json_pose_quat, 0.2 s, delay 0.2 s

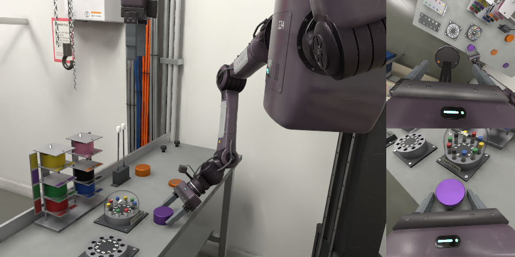R 378 -248 818, 71 30 -64, 38 -92 0, 80. L 443 -31 1364, 0 0 -100, 0 -100 0, 110. Base. Camera 312 738 1424, -1 -96 -29, -100 -1 6
{"right": {"position": [0.378, -0.248, 0.818], "rotation": [0.084, -0.888, -0.177, -0.416], "gripper": 0.080}, "left": {"position": [0.443, -0.031, 1.364], "rotation": [0.001, -1.000, 0.000, 0.001], "gripper": 0.110}, "base": [0.000, 0.000, 0.000]}

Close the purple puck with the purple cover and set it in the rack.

{"right": {"position": [0.379, -0.249, 0.818], "rotation": [0.085, -0.888, -0.177, -0.416], "gripper": 0.056}, "left": {"position": [0.443, -0.031, 1.363]}}
